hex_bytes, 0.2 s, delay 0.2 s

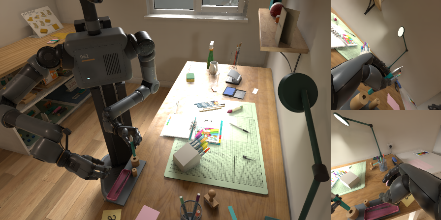R -273 674 558, 53 71 46, 67 -1 -74, 30, tips 16 23 123, 26 70 125, 6 70 124, -13 40 67. L -188 713 723, 20 0 -98, -98 5 -20, 7, tips 17 -35 124, 25 -58 124, 6 -58 125, -14 -43 56. Base. Camera 863, -3 59 81, 100 5 0

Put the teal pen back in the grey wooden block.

800800800800800800AEE800800800800800800800800800800800800800800800800800800FFF800800800800800800800800800800800800800800800
